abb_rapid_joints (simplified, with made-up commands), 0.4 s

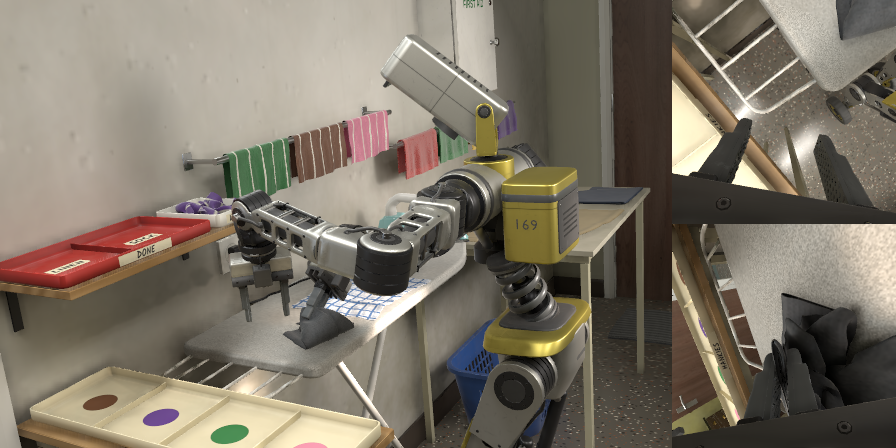R joints 51 1 -69 92 -128 58 83, 390 212 926, 13 74 -66, -5 -66 -75, 8. L joints 98 102 -85 114 101 -93 -36, 314 443 1030, 13 -16 -98, -76 -65 1, 60. Torso joints 421. Base. Camera -568 1483 1513, 55 -80 -24, -84 -54 -10
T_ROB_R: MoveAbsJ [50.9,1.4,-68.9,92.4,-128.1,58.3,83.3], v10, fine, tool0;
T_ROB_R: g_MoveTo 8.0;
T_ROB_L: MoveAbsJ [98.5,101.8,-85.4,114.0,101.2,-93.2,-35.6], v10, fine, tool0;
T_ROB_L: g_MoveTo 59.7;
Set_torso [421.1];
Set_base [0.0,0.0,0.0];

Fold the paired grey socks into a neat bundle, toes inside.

T_ROB_R: MoveAbsJ [51.8,2.5,-72.3,95.7,-132.6,54.1,75.6], v40, fine, tool0;
T_ROB_R: g_MoveTo 6.1;
